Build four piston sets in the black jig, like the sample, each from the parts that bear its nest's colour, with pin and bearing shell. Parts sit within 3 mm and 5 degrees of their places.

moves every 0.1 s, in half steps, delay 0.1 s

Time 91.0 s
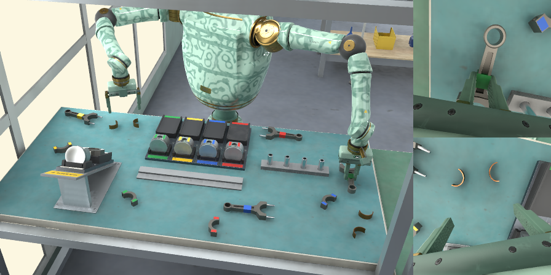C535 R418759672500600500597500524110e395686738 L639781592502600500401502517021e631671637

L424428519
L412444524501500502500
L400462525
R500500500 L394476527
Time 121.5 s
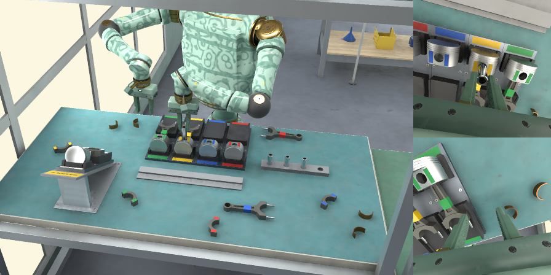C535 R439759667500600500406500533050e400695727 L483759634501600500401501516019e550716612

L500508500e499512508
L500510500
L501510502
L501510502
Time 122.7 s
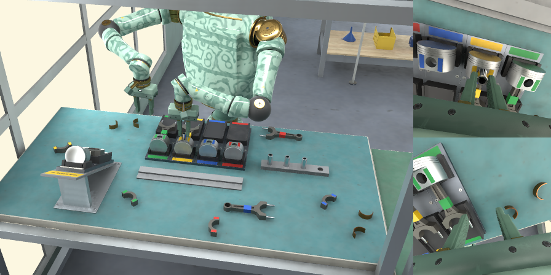C535 R439759667500600500406500533050e400695727 L482766634502600500401502516019e551722615

L500508500
L500510500
L501510502
L501508502
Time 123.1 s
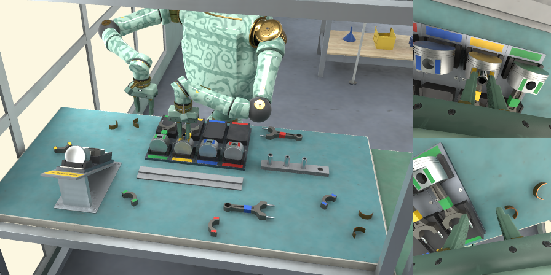C535 R439759667500600500406500533050e400695727 L483768634502600500401502516019e551723616

L500508500
L500506500
hold
L500500500
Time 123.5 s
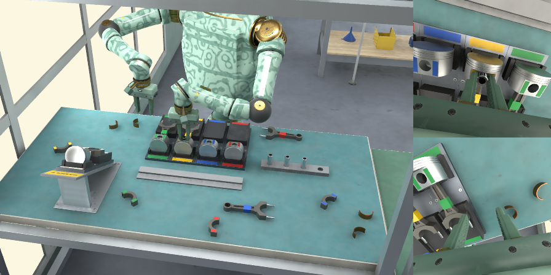C535 R439759667500600500406500533050e400695727 L483770634502600500401502516019e551725617

hold
hold
R492502506500502500500 L500500500500500500531
R481506515500504500500
R464514528500506500500 L501500502
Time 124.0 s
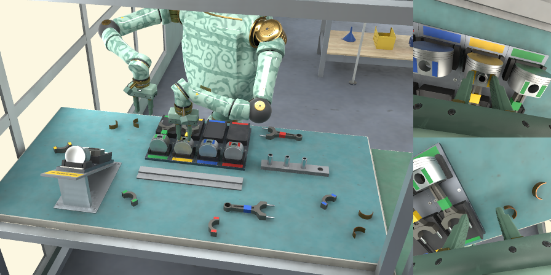C535 R438759668500600500406500534050e400695728 L483771634502600500401502516045e551725617

R450522540500508500500
R435530551500510500500
R429534556501512502500 L500498500
R426538555501512502500 L500488500
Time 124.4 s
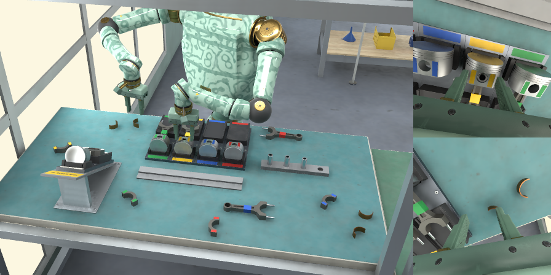C535 R426765678500600500408500540050e397696740 L483771634502600500401502516050e552725617

R431542552500512500500 L502478499500502500500e495492494
R443538544500510500500 L502468493500510500500e497486490
R454530536500508500500 L506462485500520500500e500478484
R467520523 L509466470500536500500e510482487
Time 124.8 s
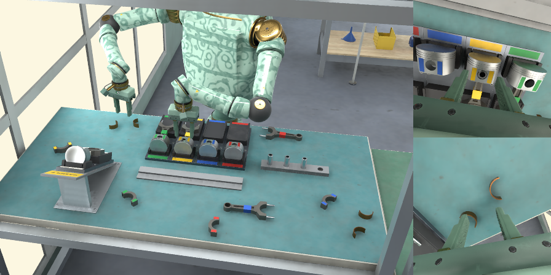C535 R412773688500600500412500547050e396699754 L483765633501600500402501521050e551723616

R483512514501502502500 L513476455500552500500e517492492
R494504505 L514482446500562500500e522500496
R500502503 L514486446500564503500
L511490456500554503500
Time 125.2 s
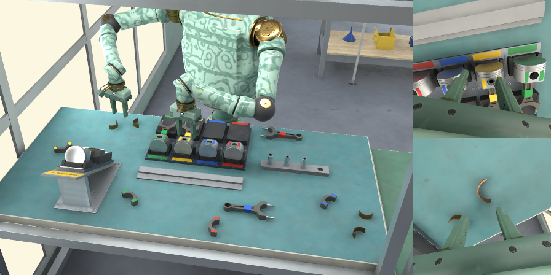C535 R408776691500600501413499549050e396699758 L485760623501600500418501558050e554720614

L510494464500542500500
L507496477499530498500
L505498486498518501500
L502498493498508501500
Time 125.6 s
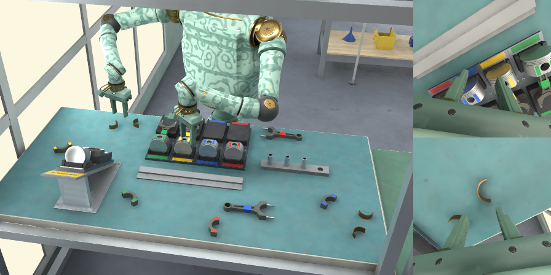C535 R409776691500600501413499549050e396699758 L487759616500600500437500578050e557721613

hold
hold
hold
R498502497500500500472
R495506491
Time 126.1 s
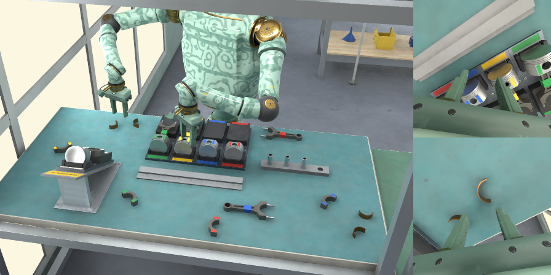C535 R408776691500600501413499549050e396699758 L487759615500600500440500580050e558721613

R493514485
R488520479
R486524476
R486524476498498501500
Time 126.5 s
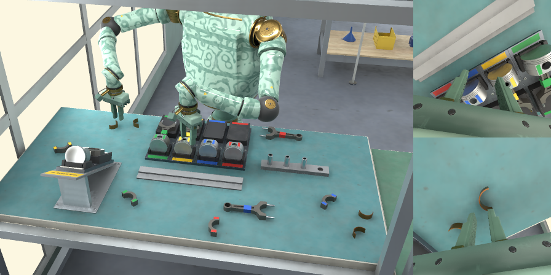C535 R406780687500600501413499549022e396701755 L487759615500600500440500580050e558721613

R492526483
R497524492
R499518498
R500510500
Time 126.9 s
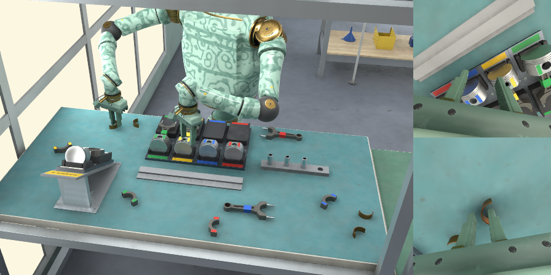C535 R404785684499600501412499548022e398704750 L487759615500600500440500580050e558721613

R500506500
hold
hold
R501498502
R501498502500500500478
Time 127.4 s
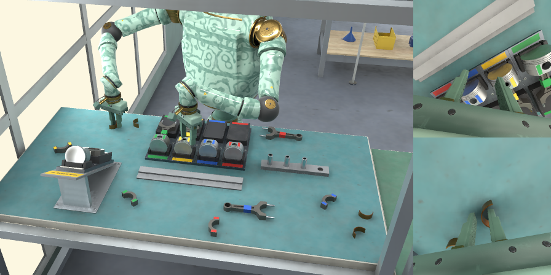C535 R404787684499600500412499548022e398705750 L487759615500600500440500580050e558721613

hold
hold
hold
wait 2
R503488500500502500500
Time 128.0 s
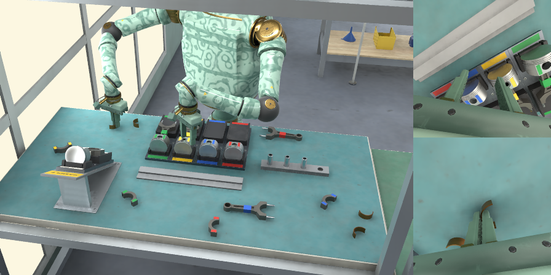C535 R404786684499600500412499548004e398705750 L487759615500600500440500580050e558721613

R509476498500504500500
R528466496500512500500
R547458491500522500500
R567456488500528500500
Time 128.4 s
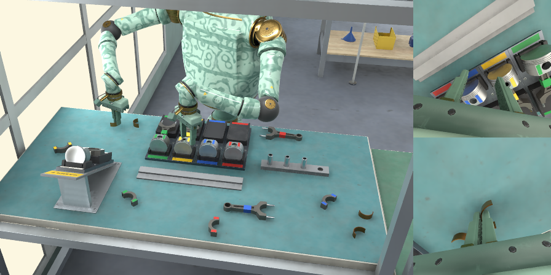C535 R406783683499600500414499550004e397703750 L487759615500600500440500580050e558721613

R580458485502534499500
R584460485502536499500
R586462483500538500500
R589464484500538500500
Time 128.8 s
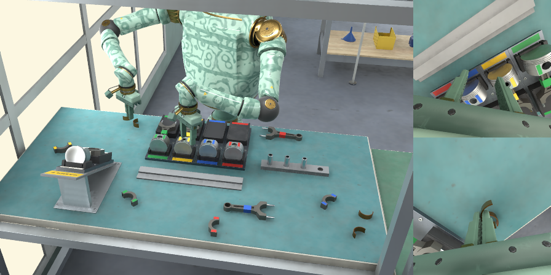C535 R423773680499600500430500571004e397701745 L487759615500600500440500580050e558721613

R589466484502538499500
R589472484502540499500
R590482485502540499500
R592492484500540500500
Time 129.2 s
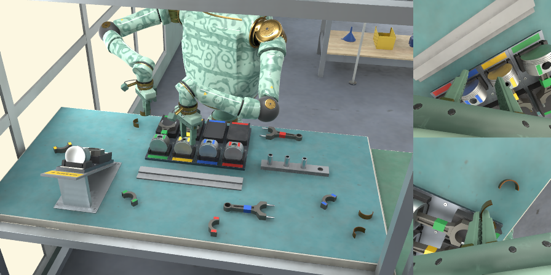C535 R440767676499600500450500587004e399698732 L487759615500600500440500580050e558721613

R593500483499540498500
R593504483499540498500
R593506483500542500500
R590506482500540500500
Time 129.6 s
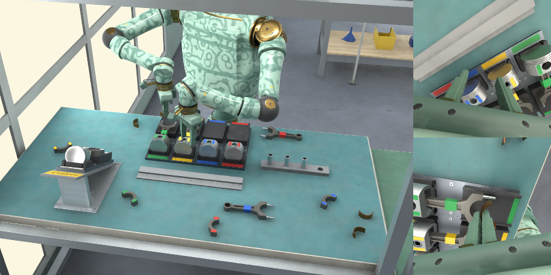C535 R463766672499600500482500598004e407699715 L487759615500600500440500580050e558721613

R584508485500538500500
R574508488499532498500
R558510490499526498500
R538510493499516498500e528516481
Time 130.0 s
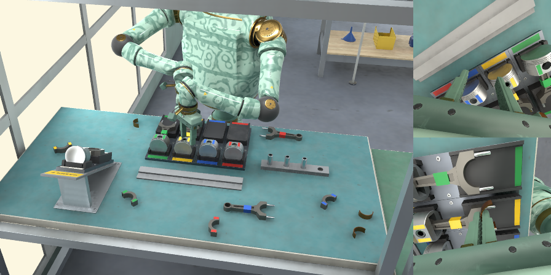C535 R481768668499600500510500599004e419700701 L487759615500600500440500580050e558721613

R520510497500508500500e517516492
R509506498500504500500
R503500500
hold
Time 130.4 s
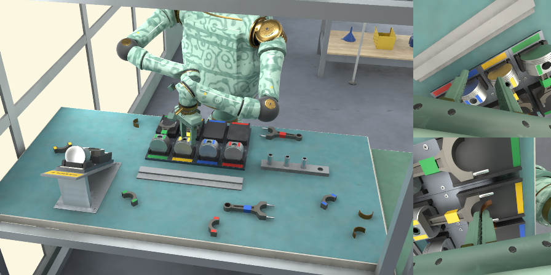C535 R486770667499600500518500598004e423702698 L487759615500600500440500580050e558721613

hold
hold
hold
R500500500500498500500
R502502499500494500500
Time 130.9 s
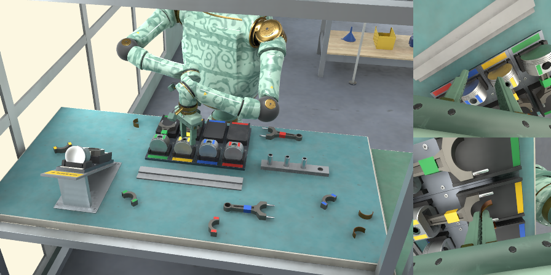C535 R487770667499600500518500598004e423702698 L487759615500600500440500580050e558721613

R503504498500492500500
R503506498499490498500
R502512499
R500516500498498501500
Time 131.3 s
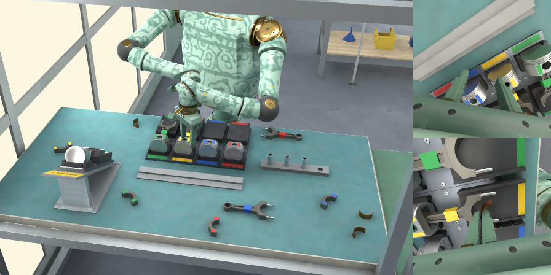C535 R487771666500600500512500599004e424703698 L487759615500600500440500580050e558721613

R500520500
R501520502
R501518502
R501514502
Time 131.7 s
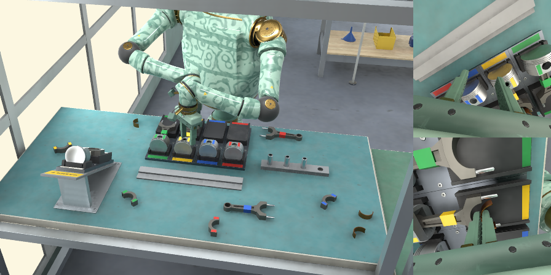C535 R487776666499600499512501599004e424706699 L487759615500600500440500580050e558721613

R500510500
R500508500
hold
hold
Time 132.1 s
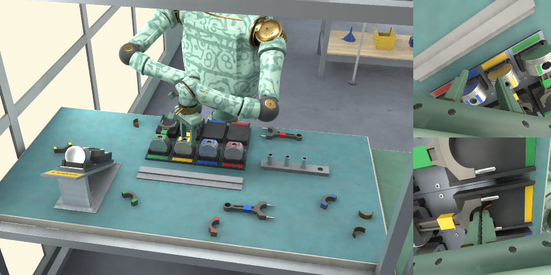C535 R487778666499600499512501599004e425708699 L487759615500600500440500580050e558721613

R501500502500500500510
R501500502500500500508
hold
hold
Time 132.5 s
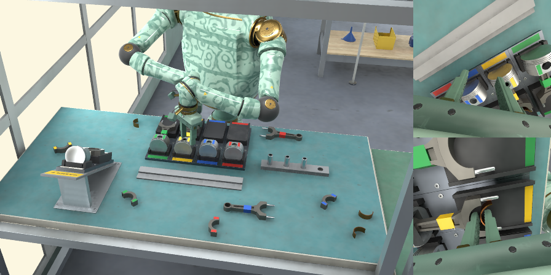C535 R487778667499600499512501599012e425708699 L487759615500600500440500580050e558721613

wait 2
R500490500
R500482500
R500478500
R500480503
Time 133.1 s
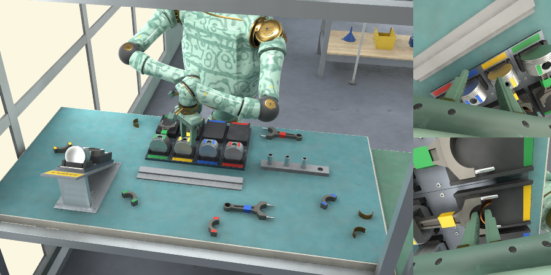C535 R487776666499600499512501599012e425707699 L487759615500600500440500580050e558721613

R500486510500506500500
R502492516500512500500
R504500522501510502500
R504506522
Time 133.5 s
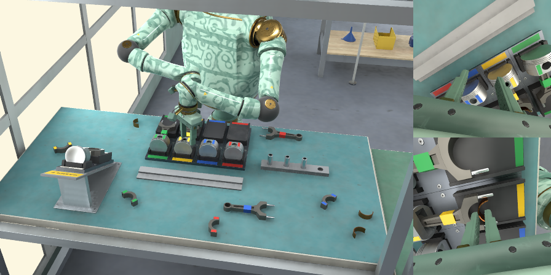C535 R487773668499600499515501599012e424705699 L487759615500600500440500580050e558721613

R502512516
R500516510
R501520504
R502518499
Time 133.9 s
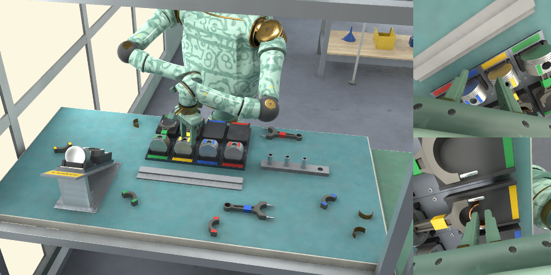C535 R488775672499600499518501598012e424706699 L487759615500600500440500580050e558721613

R501512494
R498506491
R497502487
R499500486
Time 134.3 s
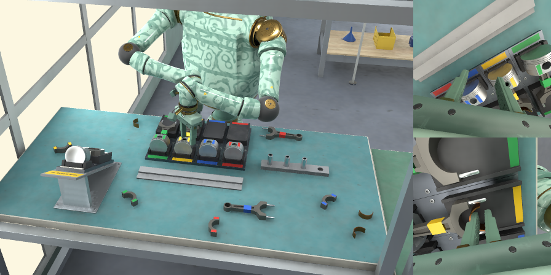C535 R488778671499600500518501598011e424708700 L487759615500600500440500580050e558721613

R499498486
R497498487
R497500490
R498500491
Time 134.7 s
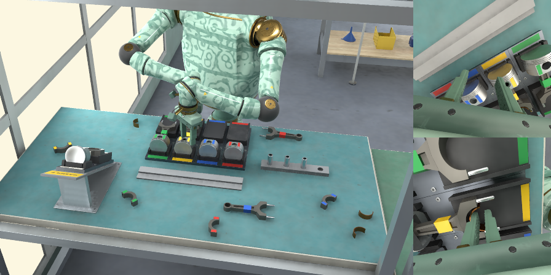C535 R487778667499600500518501598011e425708699 L487759615500600500440500580050e558721613

hold
hold
R501498502499500498500
R502494506
